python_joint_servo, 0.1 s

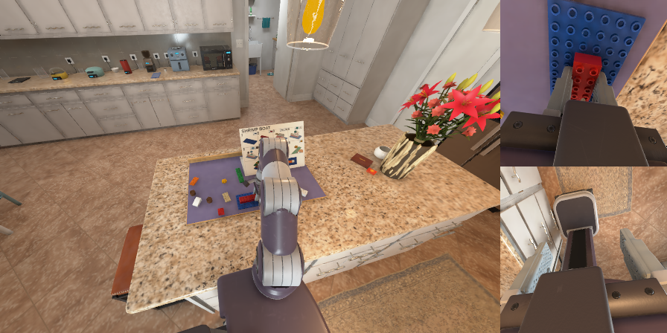R joints -15 1 6 125 0 48 15, 330 -114 1220, 0 0 -100, 0 -100 0, 94. L joints 76 45 31 77 -18 32 -61, 129 607 962, -17 0 -99, -2 -100 1, 31. Torso joints 864. Base. Head 76 45. Camera -39 80 1743, 17 69 -70, 97 -24 0
right.servo_j([-0.267, 0.012, 0.109, 2.184, 0.000, 0.836, 0.267])
right.gripper.move(0.094)
left.servo_j([1.322, 0.785, 0.534, 1.339, -0.320, 0.550, -1.059])
left.gripper.move(0.031)
torso.move(0.864)
base.move(0.000, 0.000, 0.000)
head.move(1.327, 0.781)

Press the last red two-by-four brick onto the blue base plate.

right.servo_j([-0.269, 0.014, 0.109, 2.182, -0.001, 0.838, 0.269])
left.servo_j([1.317, 0.794, 0.539, 1.333, -0.331, 0.540, -1.044])
left.gripper.move(0.021)
